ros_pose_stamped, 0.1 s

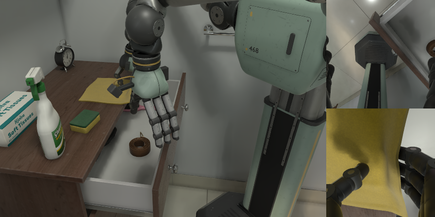R 375 -476 205, 14 -14 -98, -68 71 -20, 30, tips 0 -25 145, 23 21 146, 0 22 146, -23 23 146. L 559 -13 359, 0 0 -100, 0 -100 0, 126, tips 0 76 145, 23 -74 147, 0 -74 147, -23 -74 147. Camera 844 451 739, -49 -69 -53, -82 58 -1
right_pose: {position: {x: 0.3748, y: -0.4765, z: 0.2055}, orientation: {x: -0.371, y: 0.923, z: -0.091, w: 0.041}}
right_gripper: {position: 0.0295}
right_thumb: {thumb_x: 0.0000, thumb_y: -0.0249, thumb_z: 0.1449}
right_index: {index_x: 0.0230, index_y: 0.0209, index_z: 0.1461}
right_middle: {middle_x: 0.0000, middle_y: 0.0223, middle_z: 0.1465}
right_ring: {ring_x: -0.0230, ring_y: 0.0229, ring_z: 0.1464}
left_pose: {position: {x: 0.5592, y: -0.0128, z: 0.3593}, orientation: {x: -1.000, y: 0.000, z: 0.001, w: 0.001}}
left_gripper: {position: 0.1261}
left_thumb: {thumb_x: 0.0000, thumb_y: 0.0758, thumb_z: 0.1449}
left_index: {index_x: 0.0230, index_y: -0.0741, index_z: 0.1465}
left_middle: {middle_x: 0.0000, middle_y: -0.0741, middle_z: 0.1465}
left_ring: {ring_x: -0.0230, ring_y: -0.0741, ring_z: 0.1465}

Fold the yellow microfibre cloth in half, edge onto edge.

right_pose: {position: {x: 0.3757, y: -0.4770, z: 0.2072}, orientation: {x: -0.372, y: 0.925, z: -0.066, w: 0.031}}
right_gripper: {position: 0.0205}
right_thumb: {thumb_x: 0.0000, thumb_y: -0.0204, thumb_z: 0.1449}
right_index: {index_x: 0.0230, index_y: 0.0169, index_z: 0.1461}
right_middle: {middle_x: 0.0000, middle_y: 0.0180, middle_z: 0.1465}
right_ring: {ring_x: -0.0230, ring_y: 0.0183, ring_z: 0.1464}
left_pose: {position: {x: 0.5594, y: -0.0127, z: 0.3592}, orientation: {x: -1.000, y: 0.000, z: 0.001, w: 0.001}}
